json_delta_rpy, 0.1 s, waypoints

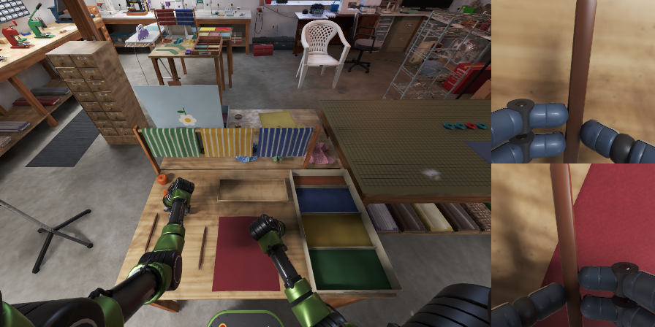R 438 -122 47, 0 0 -100, -47 89 0, 7, tips 0 -13 129, 12 12 131, -12 12 131. L 585 334 37, 0 0 -100, 0 100 0, 8, tips 0 13 129, 12 -12 130, -12 -12 130. Base. Head 0 48. Camera 113 0 941, 67 0 -74, 0 -100 0

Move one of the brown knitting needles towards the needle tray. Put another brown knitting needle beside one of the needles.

{"right": {"position": {"x": 27.7, "y": 42.2, "z": 2.6}, "rotation": {"roll": 0.1, "pitch": 0.0, "yaw": 22.0}, "grip": 0.00, "thumb": {"thumb_x": 0.0, "thumb_y": 3.9, "thumb_z": -1.9}, "index": {"index_x": 0.0, "index_y": -3.1, "index_z": -1.1}, "middle": {"middle_x": 0.0, "middle_y": -3.1, "middle_z": -1.1}}, "left": {"position": {"x": 0.1, "y": -0.1, "z": -1.1}, "grip": 0.00, "thumb": {"thumb_x": 0.0, "thumb_y": -2.7, "thumb_z": -1.2}, "index": {"index_x": 0.0, "index_y": 2.3, "index_z": -1.0}, "middle": {"middle_x": 0.0, "middle_y": 2.4, "middle_z": -0.9}}, "base": {"forward": 0.5, "left": -0.1, "turn_left": 0.0}, "head": {"pan": -0.2, "tilt": 0.0}}
